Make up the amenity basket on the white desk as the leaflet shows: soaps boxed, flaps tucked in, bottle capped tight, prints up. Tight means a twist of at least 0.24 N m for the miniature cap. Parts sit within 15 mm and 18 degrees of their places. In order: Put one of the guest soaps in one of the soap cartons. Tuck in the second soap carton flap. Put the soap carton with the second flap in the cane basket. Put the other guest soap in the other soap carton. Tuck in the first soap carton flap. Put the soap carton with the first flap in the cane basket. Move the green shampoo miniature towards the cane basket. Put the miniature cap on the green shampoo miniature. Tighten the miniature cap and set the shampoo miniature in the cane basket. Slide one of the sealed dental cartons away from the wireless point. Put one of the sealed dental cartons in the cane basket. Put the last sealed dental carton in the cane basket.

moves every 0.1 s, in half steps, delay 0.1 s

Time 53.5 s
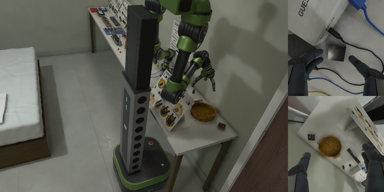C538 R622721569500600500404500529126t500425646i512574647m488574647e556696510 L570790697504600505441507420064t500541645i512460647m488460647e535698642

L499532497
L499518497
hold
hold
Lt500496500i500504500m500504500
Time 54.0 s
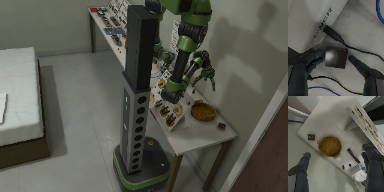C538 R622721569500600500404500529126t500425646i512574647m488574647e556696510 L570797697504600505441507420064t500541645i512460647m488460647e537698645

Lt500495500i500505500m500505500
Lt500495500i500505500m500505500
Lt500495500i500505500m500505500
Lt500495500i500505500m500505500
Lt500495500i500505500m500505500
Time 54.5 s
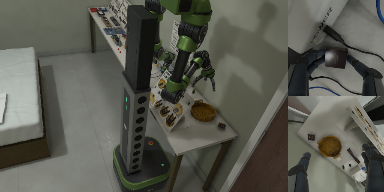C538 R622721569500600500404500529126t500425646i512574647m488574647e556696510 L570797697504600505441507420050t500534646i512467647m488467647e537698645

Lt500499500i500501500m500501500
Lt500495499i500504499m500504499
Lt500490498i500508499m500508499
Lt500486497i500510498m500510498
hold
Lt500486497i500511498m500511498
hold
hold
hold
L497498497
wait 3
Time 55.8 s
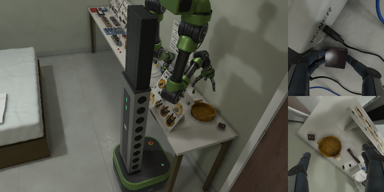C538 R622721569500600500404500529126t500425646i512574647m488574647e556696510 L570797697504600505441507420048t500532645i512468647m488468647e537698645

R500490513513498506500t500504500i500496500m500496500 L501476492501496498500
R502478530527496514500t500512500i500488500m500488500 L502452482501492496500
R505460554547492523500t500512500i500489500m500489500 L506422458502478494500
R502448575562488528500t500511499i500490499m500490499 L508406435503466492500
R503440590572486531500t500511499i500490499m500490499 L514398416504456489500
